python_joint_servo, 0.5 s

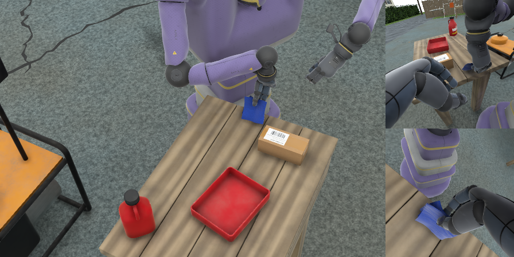R joints 32 22 -56 109 40 -103 -58, 345 -125 858, 28 -46 -84, -42 73 -54, 1, tips 26 29 106, 26 46 105, 7 46 105. L joints 61 34 -77 94 97 -52 -7, 410 45 939, -45 -23 -86, -48 88 1, 20, tips 27 -16 106, 26 -52 107, 7 -52 107. Torso joints 410. Camera 1289 -881 2112, -58 30 -75, 52 85 -6
right.servo_j([0.554, 0.382, -0.978, 1.911, 0.696, -1.791, -1.006])
right.gripper.move(0.001)
right.move_thumb(0.026, 0.029, 0.106)
right.move_index(0.026, 0.046, 0.105)
right.move_middle(0.007, 0.046, 0.105)
left.servo_j([1.066, 0.601, -1.351, 1.644, 1.701, -0.899, -0.115])
left.gripper.move(0.020)
left.move_thumb(0.027, -0.016, 0.106)
left.move_index(0.026, -0.052, 0.107)
left.move_middle(0.007, -0.052, 0.107)
torso.move(0.410)

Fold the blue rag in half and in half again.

right.servo_j([0.613, 0.560, -0.794, 1.898, 1.074, -1.729, -1.158])
right.gripper.move(0.000)
right.move_thumb(0.027, 0.041, 0.102)
right.move_index(0.026, 0.043, 0.103)
right.move_middle(0.007, 0.043, 0.103)
left.servo_j([1.068, 0.602, -1.351, 1.647, 1.700, -0.900, -0.112])
left.move_thumb(0.027, -0.017, 0.106)
left.move_index(0.026, -0.052, 0.106)
left.move_middle(0.007, -0.052, 0.106)
torso.move(0.409)
